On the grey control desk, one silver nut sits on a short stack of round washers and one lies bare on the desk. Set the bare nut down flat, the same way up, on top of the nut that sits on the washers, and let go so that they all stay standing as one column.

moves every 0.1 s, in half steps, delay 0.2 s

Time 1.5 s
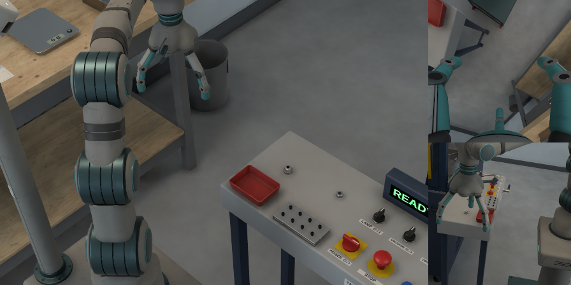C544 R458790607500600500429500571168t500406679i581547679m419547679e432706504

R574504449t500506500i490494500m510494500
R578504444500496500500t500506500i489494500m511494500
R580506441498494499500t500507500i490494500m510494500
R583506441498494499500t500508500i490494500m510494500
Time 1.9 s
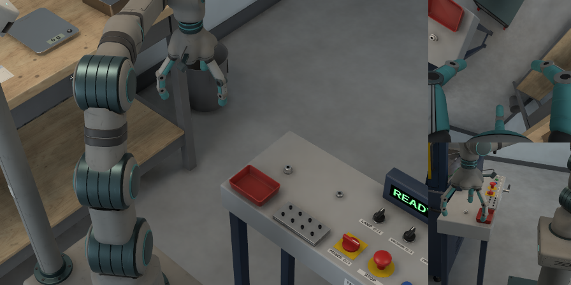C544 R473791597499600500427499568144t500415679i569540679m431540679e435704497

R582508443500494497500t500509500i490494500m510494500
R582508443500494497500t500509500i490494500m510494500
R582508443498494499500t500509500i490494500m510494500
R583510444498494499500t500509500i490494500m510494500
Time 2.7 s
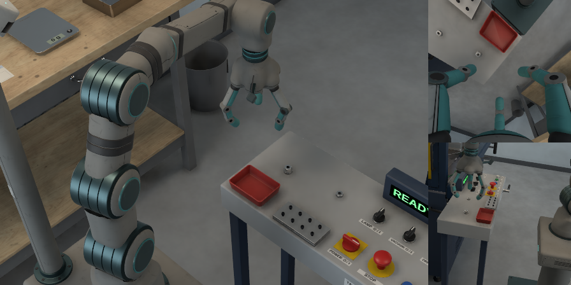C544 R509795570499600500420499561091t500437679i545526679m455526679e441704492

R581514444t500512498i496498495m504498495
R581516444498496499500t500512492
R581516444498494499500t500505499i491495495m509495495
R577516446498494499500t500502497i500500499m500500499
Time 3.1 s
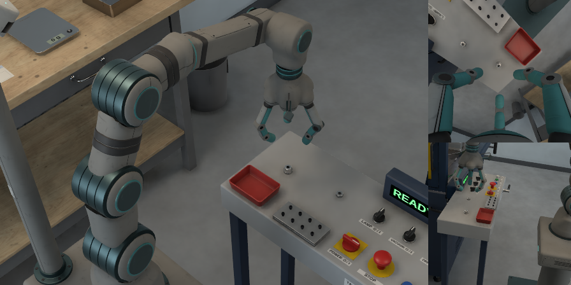C544 R528799558499600501418499557067t500453677i536521674m464521674e447705493

R570518451500496497500t500507498i494496497m506496497
R558516459500496497500t500514494i487493493m513492493
R546512468498496499500t500502500i499499499m501499499
R532508479498496499500t500494500i508505503m492505503
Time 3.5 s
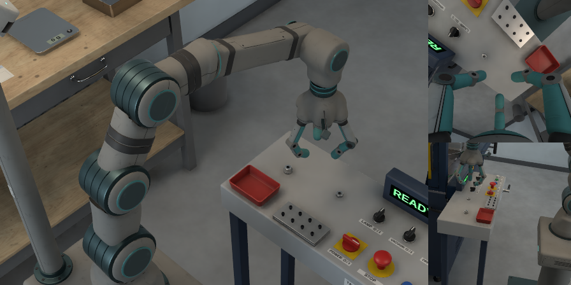C544 R544802546499600501416499554052t500462673i530517670m470517670e455707494

R518504487
R508502493
Rt500500499i502501501
hold
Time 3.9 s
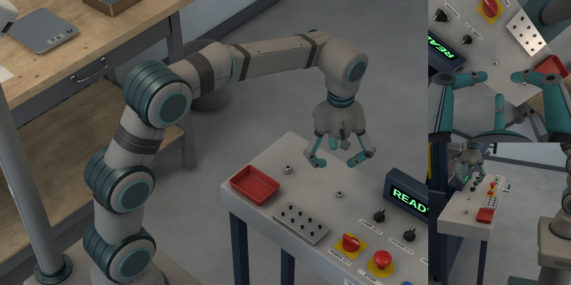C544 R550804542499600500414499552060t500459672i534520671m466520671e458708495

R500498500t500501499
hold
Rt500499500
R502504501500498500500t500506495i490494489m510494490
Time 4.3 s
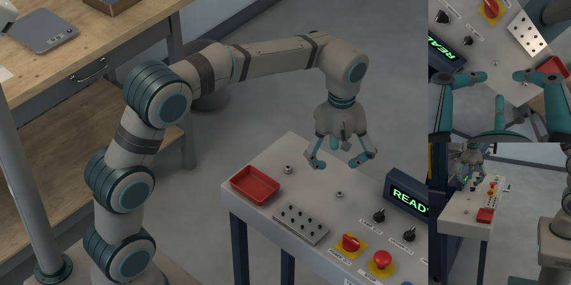C544 R551804541500600500415500552061t500460671i535521672m465520671e458708495

R503510500t500512490
R505520497i491495492m509495492
R509534495500498500500i493496498m506496498
R511546496t500502499m505497499
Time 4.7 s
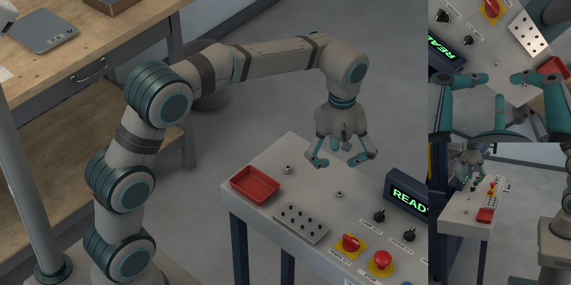C544 R551806541500600500414500551041t500469663i526515662m474515662e459709495

R511556496501498498500t500502500
R508558496t500498501
R504552498500498500500t500501498i494497497m506497497
R503542500t500503500i500500499m501500500
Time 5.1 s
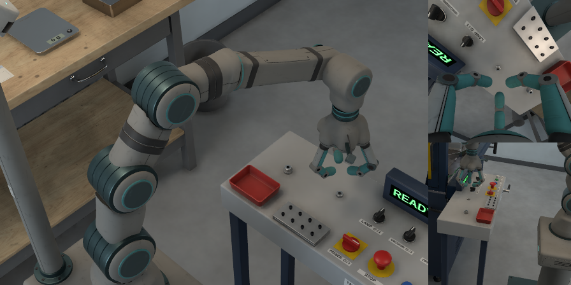C544 R553817540500600500413500550030t500473661i521512661m479512661e463712497

R503534500501498498500t500505498i497498498m503498498
R501526498t500507497i495497496m505497496
R500518500t500501500i502501501m498501501
R500508500
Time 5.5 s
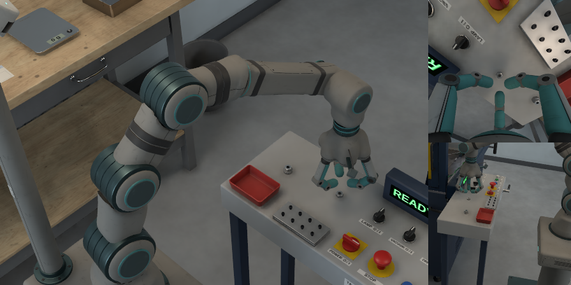C544 R554826540500600500413500548023t500476660i518510659m482510659e465713499

R500502500
Rt500499501
hold
R500498500
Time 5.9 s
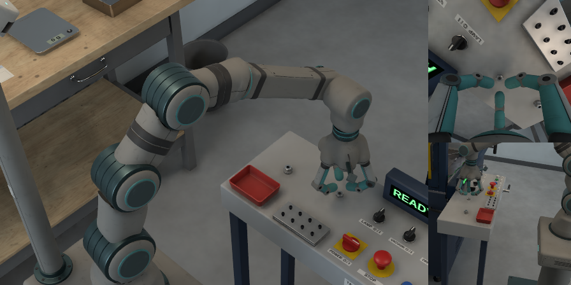C544 R554828540500600501413500548027t500477661i520512660m480511660e465714499

hold
R500500500
R500508500
R500516500
R500522500
R498526499
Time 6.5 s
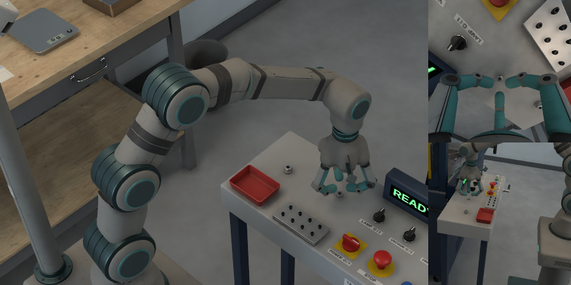C544 R554830540500600501413500548027t500477661i520512660m480512660e466714499

R498526499
R500520500
R500516500
R500510500
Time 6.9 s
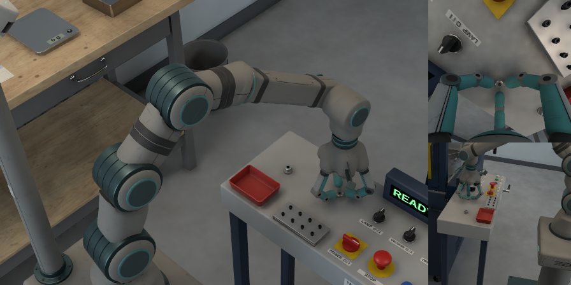C544 R554835540500600500413500548027t500477661i520512660m480512660e467715500

R500506500
R500504500
hold
hold
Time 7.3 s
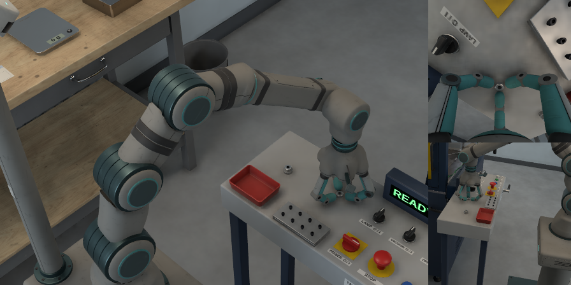C544 R554837540500600501413500548027t500477660i520512660m480512660e468716501

Rt500505500i496498500m504498500
hold
Rt500505500m504498500
Rt500504500i496498500m504498500
Rt500504501i497498501m504498501
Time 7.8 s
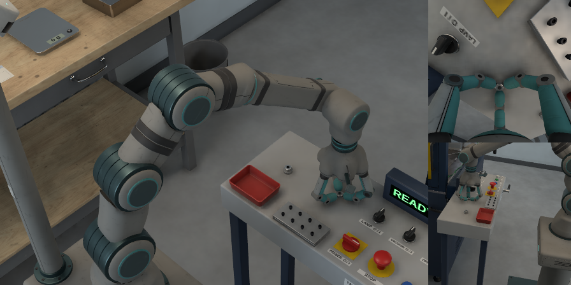C544 R554837540500600501413500548018t500482660i517510660m484510660e468716501

Rt500504501i497498501m504498501
Rt500500499i500499499m501499499
Rt500501497i497498496m503498496
Rt500502497i496498496
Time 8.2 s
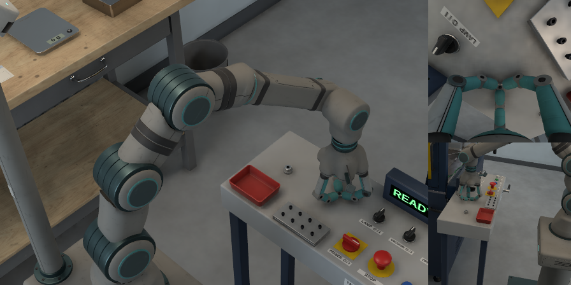C544 R554836540500600501413500548013t500485661i515509661m486508662e468716501

R500500500i496498498
R500492500m503498498
R500484500
R499470502
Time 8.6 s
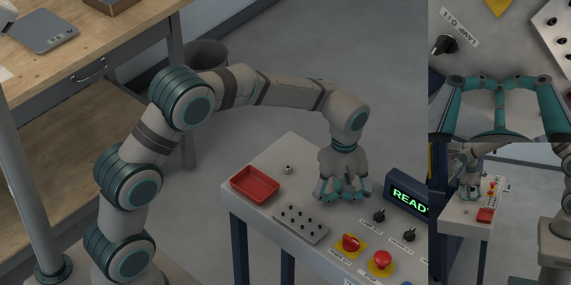C544 R554836540500600501413500548012t500484660i514508660m486508660e468716500

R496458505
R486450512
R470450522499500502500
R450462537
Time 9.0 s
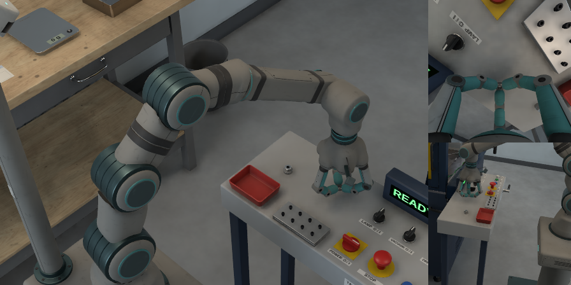C544 R552828541500600501413500548012t500484660i514508660m486508660e464713499

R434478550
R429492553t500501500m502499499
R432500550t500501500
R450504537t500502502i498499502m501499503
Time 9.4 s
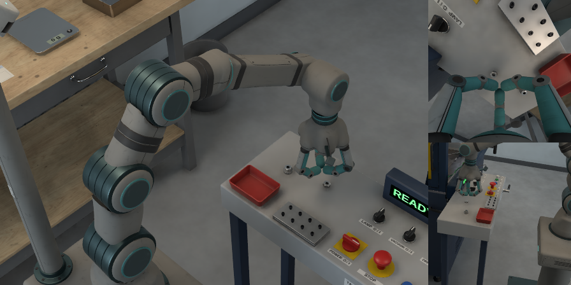C544 R539822551500600500413500548006t500487659i511506658m489506658e456710498

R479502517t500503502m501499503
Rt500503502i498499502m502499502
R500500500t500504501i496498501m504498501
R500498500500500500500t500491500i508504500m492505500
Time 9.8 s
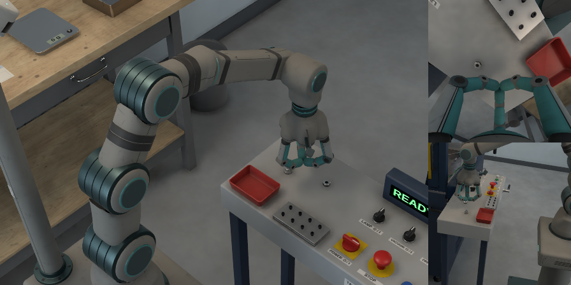C544 R533823556500600500413500548002t500489661i510506661m491505661e453709499

R504492498500502500500t500486500i511506499m488507499
R512488494500504500500t500488499
R527492488500504500500
R541502481500506500500
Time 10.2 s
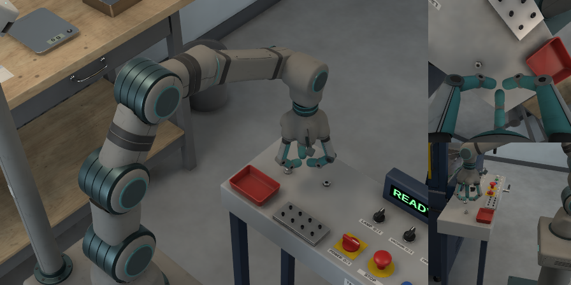C544 R534821556500600500413500550023t500478661i518510660m481511660e454709498

R547512479500506500500
R546518481500506500500
R537522483500506500500
R527522488501506498500
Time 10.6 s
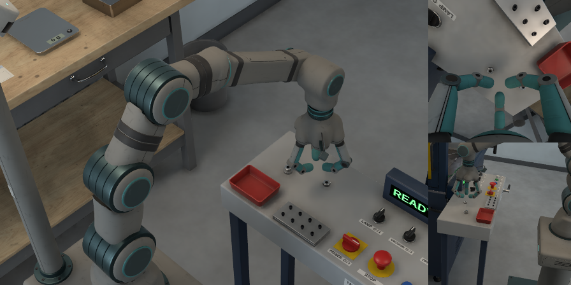C544 R543824552499600500416499554027t500476661i520511661m479512661e459712500

R515518494500506497500
R505512497
hold
hold
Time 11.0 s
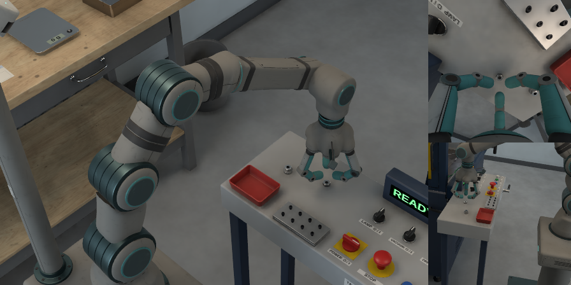C544 R547828550500600500418500557027t500476661i520511661m479512661e462713501

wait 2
R500508500
R500516500
R500524500
R500526500
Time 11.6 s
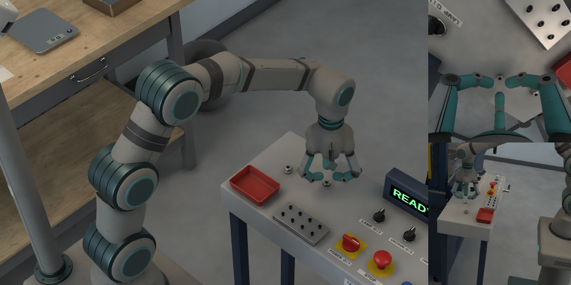C544 R547829550500600500418500557027t500476661i520511661m479512661e463714502

R500524500
R500520500
R498516499
R500512500
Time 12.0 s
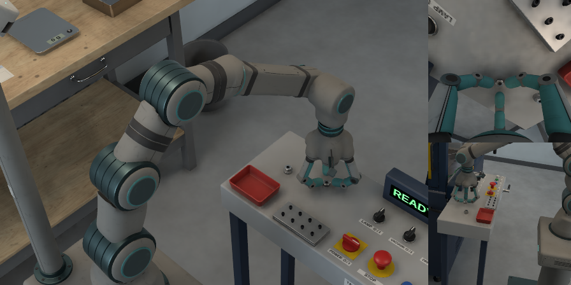C544 R547834550500600500418500557027t500476661i520511661m479512661e464715503

R500506500
R500504500
R500502500
hold
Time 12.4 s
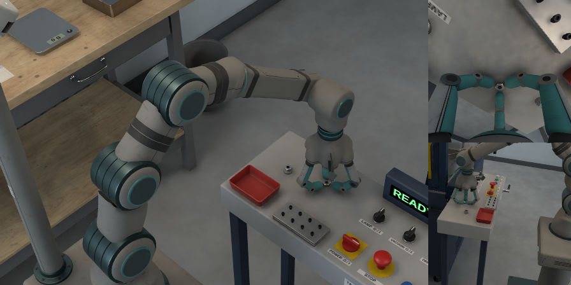C544 R547837550500600500418500557027t500476661i520511661m479512661e465716503

Rt500505500i496498500m504498500
hold
Rt500505500m504498500
Rt500504500i496498500m504497500
Rt500504501
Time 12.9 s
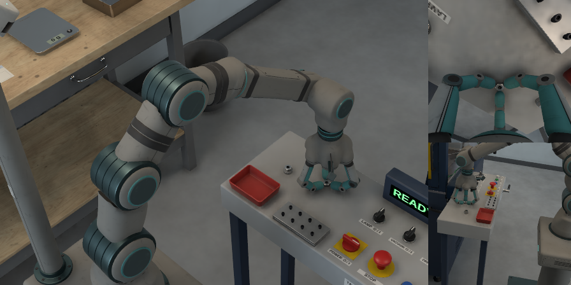C544 R547837550500600500418500557019t500481660i517510660m483510660e465716503

Rt500504501i496498501m504498501
Rt500499500i500499500m501500500
Rt500501498i497498497m503498497
Rt500502497m503498496
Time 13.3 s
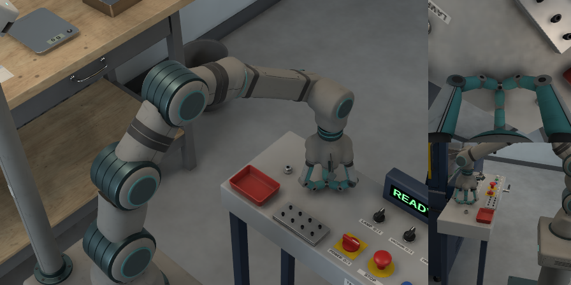C544 R547837550500600500418500557013t500485661i514508661m486509661e465716503

R500498500t500503498i496498497m504498497
R500490500m503498498
R500476500
R499462502
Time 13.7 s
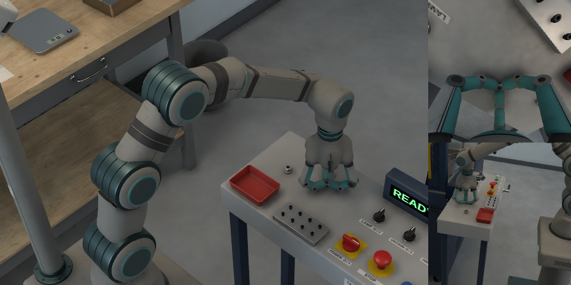C544 R547837550500600500418500557012t500484660i514508660m486508660e465716503

R491452505
R480444512
R461452523
R440472534
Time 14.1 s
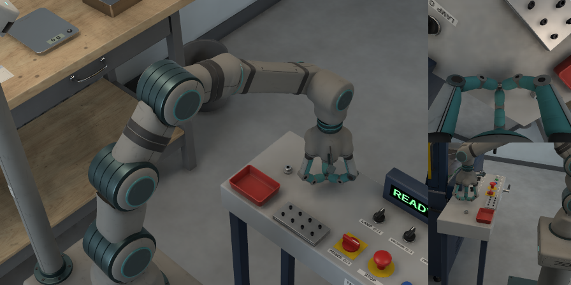C544 R546828551501600500418500557012t500484660i514508660m486508660e460712501

R433490536
R440500534
R449506528
R460510522
